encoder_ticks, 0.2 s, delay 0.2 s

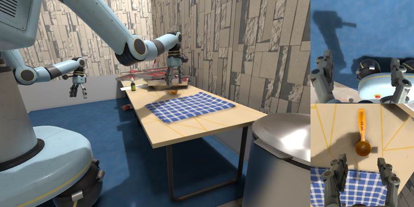R joints 56 17 71 15 -103 -64, 638 -379 401, 1 0 -100, 85 -52 0, 62. L joints 32 0 93 0 -114 0, 465 241 319, -24 0 -97, 0 -100 0, 104. Torso joints 50. Camera -158 -704 582, 82 47 -32, 48 -88 -7
2684,2240,2853,2219,876,1321,62,2414,2049,3100,2050,746,2048,104,50

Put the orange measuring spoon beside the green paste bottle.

2693,2212,2761,2189,959,1310,54,2413,2049,3101,2050,746,2048,104,50
